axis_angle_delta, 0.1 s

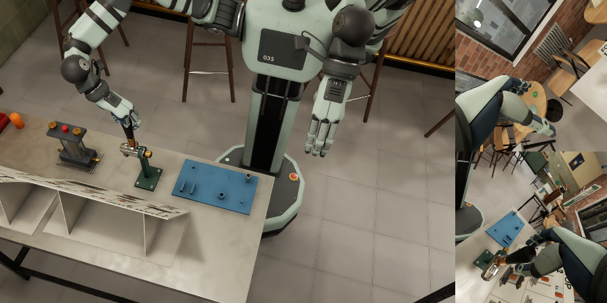R 462 -376 290, 0 0 -100, 6 100 0, 41, tips 12 13 104, 20 66 106, 5 67 106, -9 33 55. L 551 112 552, 0 0 -100, -100 0 0, 81, tips 13 10 103, 18 -89 104, 3 -89 105, -11 -90 102. Base. Camera 1042 43 1126, -56 -12 -82, -27 96 4

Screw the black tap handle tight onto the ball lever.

right position: 0.1 -0.2 0.0; rotation: -0.02 0.00 1.00 26.5; gripper: 4.1; thumb: 0.0 0.0 0.0; index: 0.0 0.0 0.0; middle: 0.0 0.0 0.0; ring: 0.0 0.0 0.0
left position: 0.0 0.0 0.0; rotation: -0.08 1.00 -0.06 0.1
base: 0.0 0.0 0.0
